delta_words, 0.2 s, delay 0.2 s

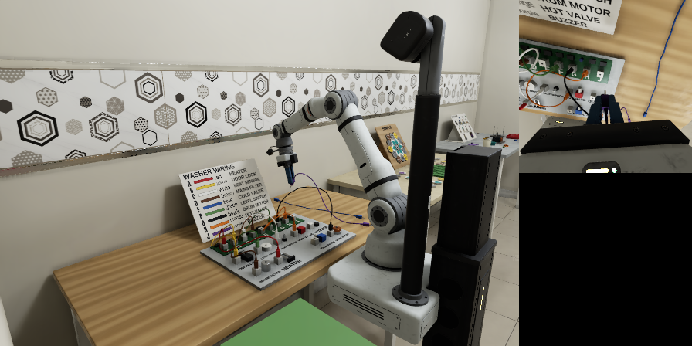R 130 403 1428, 16 97 -19, 53 7 84, 12. Base. Camera 1415, -1 25 97, 100 3 0

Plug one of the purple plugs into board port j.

R left 5 down 76 near 22 tipnear 6 tipright 16 close 12
